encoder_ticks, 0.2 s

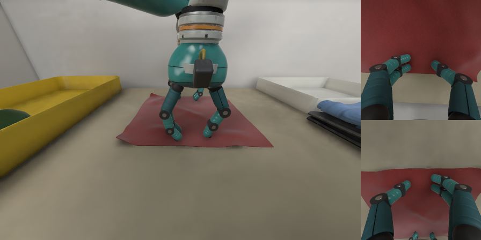R joints 110 45 -83 117 86 -79 6, 397 -23 17, 0 2 -100, -1 100 2, 42, tips 0 -30 146, 12 28 147, -12 29 147. L joints 112 21 -79 47 90 -83 -40, 621 -23 17, 1 -2 -100, 0 100 -2, 42, tips 0 30 145, 12 -29 147, -12 -29 147. Torso joints 384. Base. Head 0 29. Camera 186 0 155, 88 0 -48, 0 -100 0
3297,2559,1100,3375,3022,1146,2114,42,0,-30,146,12,28,147,-12,29,147,3325,2283,1154,2578,3076,1101,1593,42,0,30,145,12,-29,147,-12,-29,147,384,0,0,2048,2049,2374

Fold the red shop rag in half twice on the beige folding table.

3294,2558,1098,3372,3019,1148,2112,42,0,-31,145,12,29,147,-12,29,147,3322,2281,1154,2573,3075,1103,1590,42,0,30,145,12,-29,146,-12,-29,147,384,0,0,2048,2049,2375
